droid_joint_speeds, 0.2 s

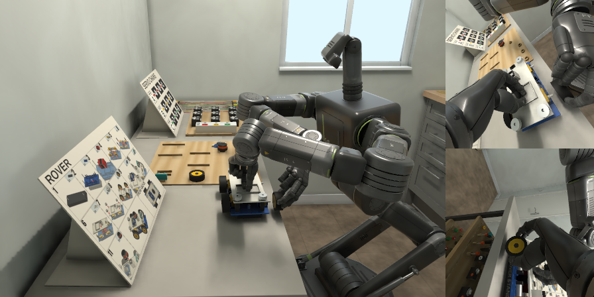R joints 105 -8 -99 113 22 -73 48, 387 229 45, 72 9 -69, 13 96 26, 48, tips 16 14 125, 24 77 126, 7 77 125, -10 43 56, -22 42 51. L joints 111 54 -92 94 129 -76 -59, 480 198 80, 0 -1 -100, 12 99 -1, 2, tips 15 -39 124, 24 -55 125, 6 -57 125, -10 -40 66, -21 -39 59. Torso joints 177. Base. Camera 719 1030 551, -18 -91 -38, -98 19 0

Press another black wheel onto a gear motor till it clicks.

[-0.03, 0.01, 0.00, -0.02, -0.02, 0.01, -0.05, 0.65, 0.000, 0.000, 0.000, 0.000, 0.000, 0.000, 0.000, 0.000, 0.000, 0.000, 0.000, 0.000, 0.000, 0.000, 0.000, -0.01, 0.00, 0.00, 0.00, 0.00, 0.00, -0.01, 0.86, -0.004, 0.005, 0.000, 0.001, -0.005, 0.000, 0.000, 0.000, 0.000, 0.000, 0.000, 0.000, 0.000, 0.000, 0.000, 0.001, 0.000, 0.000, 0.00]
